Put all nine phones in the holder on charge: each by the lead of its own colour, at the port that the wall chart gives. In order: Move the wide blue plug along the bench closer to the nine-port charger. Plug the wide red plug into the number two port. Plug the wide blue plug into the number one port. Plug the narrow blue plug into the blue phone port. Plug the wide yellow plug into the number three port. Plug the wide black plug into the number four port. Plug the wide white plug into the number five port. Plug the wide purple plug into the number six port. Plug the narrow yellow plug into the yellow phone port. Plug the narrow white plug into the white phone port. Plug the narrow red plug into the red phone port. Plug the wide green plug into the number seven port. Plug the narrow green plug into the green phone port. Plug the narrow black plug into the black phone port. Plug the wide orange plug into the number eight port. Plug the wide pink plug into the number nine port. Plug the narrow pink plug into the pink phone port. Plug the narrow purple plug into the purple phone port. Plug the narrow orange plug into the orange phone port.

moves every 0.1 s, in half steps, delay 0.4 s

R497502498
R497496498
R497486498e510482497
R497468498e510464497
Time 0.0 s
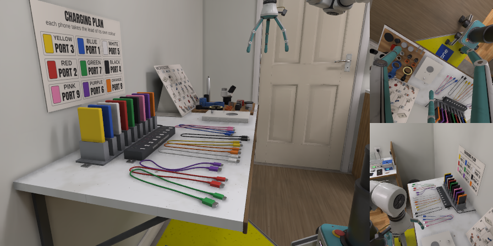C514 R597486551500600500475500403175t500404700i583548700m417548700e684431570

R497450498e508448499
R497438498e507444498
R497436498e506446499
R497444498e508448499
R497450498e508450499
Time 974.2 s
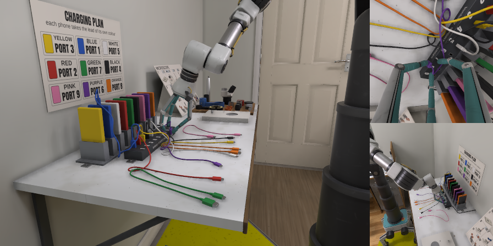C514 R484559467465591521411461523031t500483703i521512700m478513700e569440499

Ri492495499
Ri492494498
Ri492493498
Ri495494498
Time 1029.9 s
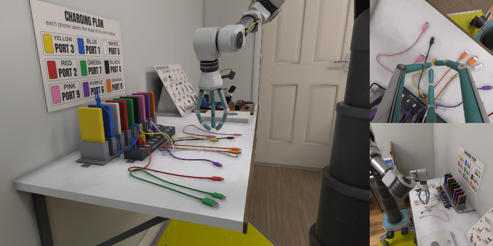C514 R524554454514597522477524406011t500495699i514507700m486507699e577449498

R493508502510544487500
R496510502510544487500
R498510503510546487500
R498510503508546489500
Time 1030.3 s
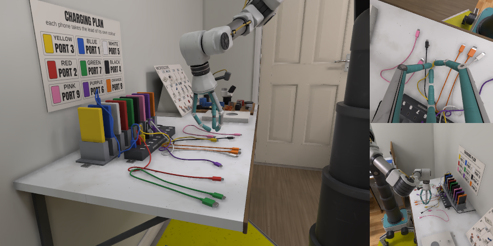C514 R524555454526594522457531415010t500496699i514507700m486507699e571452494

R498510503508546489500
R498510503508546489500
R498510503510544487500
R498508506510544487500
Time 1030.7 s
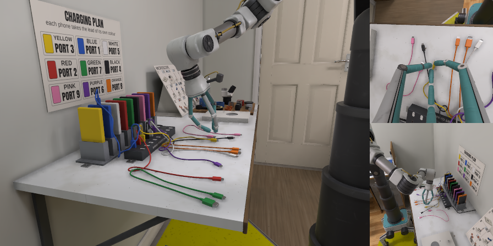C514 R524556454540590517437540434010t500496699i514507700m486507699e566455490

R496508505510544487500
R498508506511546488500
R498510506511546488500
R500510507508546489500
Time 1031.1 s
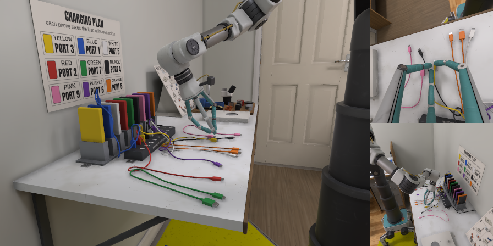C514 R523557454549586511426548452010t500496699i514507700m486507699e563457487

R500510507508546489500
R499510504508544489500
R499510504510544487500
R501510506510544487500e482504484
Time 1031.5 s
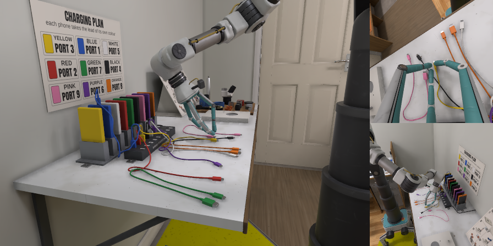C514 R523558455558582500420557480010t500496699i514507700m486507699e561459484

R500508507510546487500
R500508507510546490500
R500508507510544490500
R504508505506530492500
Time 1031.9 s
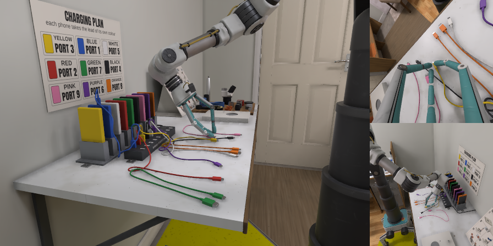C514 R523559454562578490422563501010t500496699i514507700m486507699e559461482

R503504502
hold
hold
hold
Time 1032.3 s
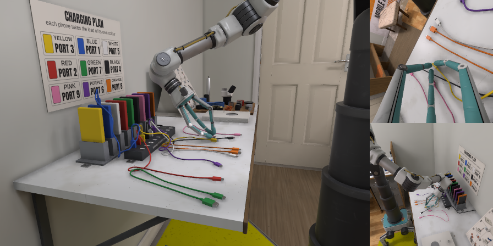C514 R523560455563574478430567524010t500496699i514507700m486507699e558461481

R505508504500504500500
R508516503500508500500
R508520499500510500500
R506516495
R503510490
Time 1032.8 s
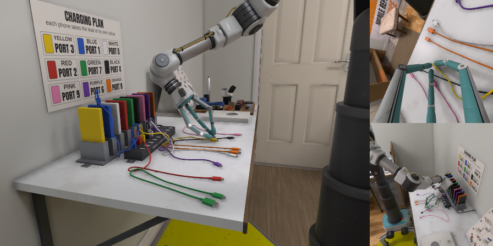C514 R523560455563574477431567525010t500496699i514507700m486507699e558461481

R500504490
R500502490
R500498493
R503492500
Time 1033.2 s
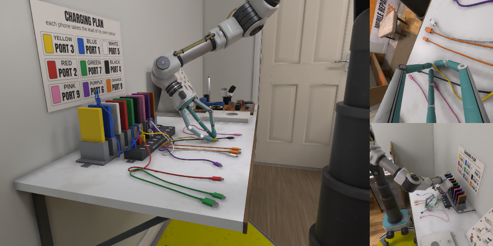C514 R523563454562574474432567529010t500496699i514507700m486507699e559463480

R504488505
R504488508
hold
hold
